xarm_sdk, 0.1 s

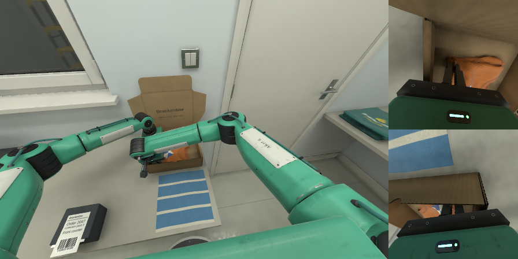R 555 118 36, 28 -19 -94, 0 98 -20, 7. L 682 121 34, 7 -20 -98, 0 -98 20, 7. Base. Camera 138 -11 646, 72 -11 -69, -15 -99 0
right.set_servo_cartesian([555.0, 117.7, 35.9, -167.9, 15.7, -176.4])
right.set_gripper_position(54)
left.set_servo_cartesian([682.1, 120.6, 34.1, 168.4, -4.0, 1.0])
left.set_gripper_position(52)
base.move(0.0, 0.0, 0.0)

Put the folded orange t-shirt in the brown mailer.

right.set_servo_cartesian([555.9, 112.0, 35.8, -165.2, 15.6, -175.7])
right.set_gripper_position(31)
left.set_servo_cartesian([682.0, 114.9, 33.8, 166.2, -4.1, 1.2])
left.set_gripper_position(45)
base.move(0.0, -0.1, 0.0)
